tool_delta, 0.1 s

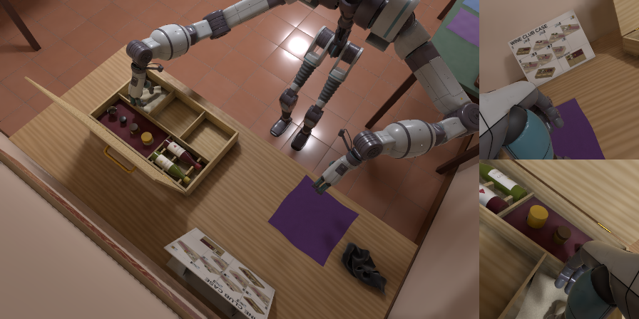R -348 1296 880, 16 96 23, -54 28 -79, 45, tips 22 25 153, 30 91 154, 6 91 154. L 439 1203 443, -11 99 8, 61 0 80, 50, tips 21 -23 153, 30 -93 154, 6 -93 155. Base. Camera 2197, 7 91 40, 100 -8 0

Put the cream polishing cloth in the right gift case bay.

R500499498499497497499t500500500i500500500m500500500 L500500500500500500501t500500500i500500500m500500500 B500500500
